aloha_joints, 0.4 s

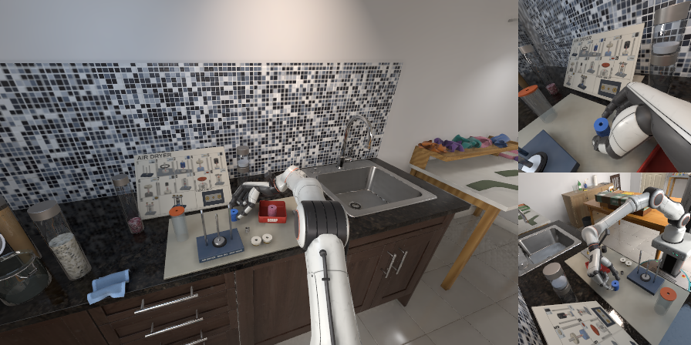R joints 14 49 61 36 83 -66, 783 64 39, -26 67 -70, 93 37 0, 27, tips 21 33 177, 22 100 179, 9 62 105, -14 57 94, -31 55 85. Torso joints 430. Camera 32 135 618, 86 -20 -46, -23 -97 0
[0.248, 0.859, 1.065, 0.632, 1.456, -1.158, 0.20, 0.021, 0.033, 0.177, 0.022, 0.100, 0.179, 0.009, 0.062, 0.105, -0.014, 0.057, 0.094, -0.031, 0.055, 0.085, 0.430]

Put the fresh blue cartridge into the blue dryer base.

[0.248, 0.859, 1.066, 0.632, 1.455, -1.158, 0.14, 0.021, 0.038, 0.177, 0.022, 0.093, 0.179, 0.009, 0.062, 0.105, -0.014, 0.057, 0.093, -0.030, 0.055, 0.085, 0.430]
